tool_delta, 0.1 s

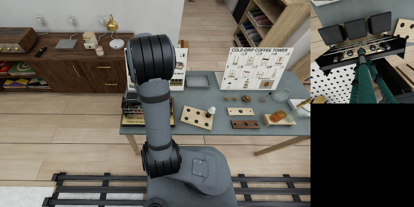R -45 633 403, 0 100 0, 87 0 49, 25. Base. Camera 829, 0 85 53, 100 0 0

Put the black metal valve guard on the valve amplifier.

R500500503500500500489 B500500500
